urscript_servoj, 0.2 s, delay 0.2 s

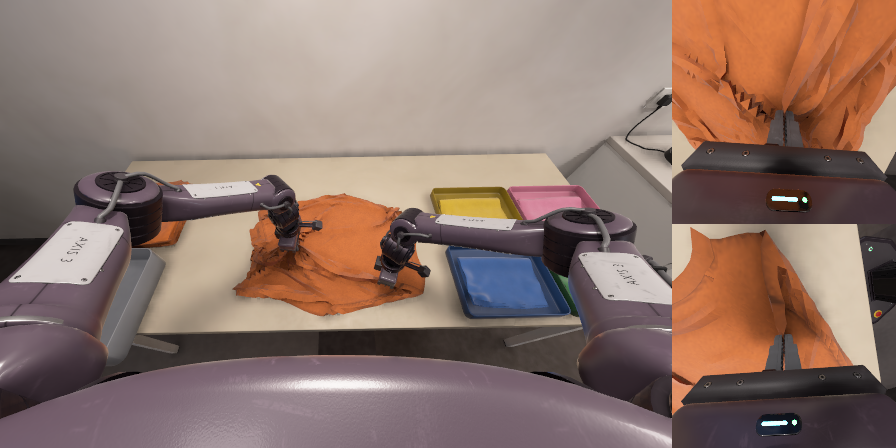R joints 65 33 -107 85 -58 -18 70, 426 -169 45, 0 0 -100, -94 34 0, 2. L joints 76 21 -115 68 -55 -5 43, 532 129 77, 7 0 -100, -99 11 -6, 3. Torso joints 889. Base. Head 0 55. Camera 128 -16 793, 57 1 -82, 0 -100 -1
servoj([1.1416, 0.5814, -1.8628, 1.4829, -1.0153, -0.3173, 1.2165]) # right
rq_move(249) # right
servoj([1.3185, 0.3702, -1.9993, 1.1860, -0.9527, -0.0803, 0.7459]) # left
rq_move(249) # left
set_torso([0.889])
set_base([0.000, 0.000, 0.0000])
set_head([-0.0003, 0.9607])

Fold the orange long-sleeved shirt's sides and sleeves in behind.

servoj([1.1171, 0.5670, -1.8634, 1.4381, -0.9837, -0.3198, 1.2093]) # right
rq_move(242) # right
servoj([1.2359, 0.2996, -2.0012, 1.0294, -0.8620, -0.1060, 0.7467]) # left
rq_move(255) # left
set_base([0.000, 0.000, 0.0002])
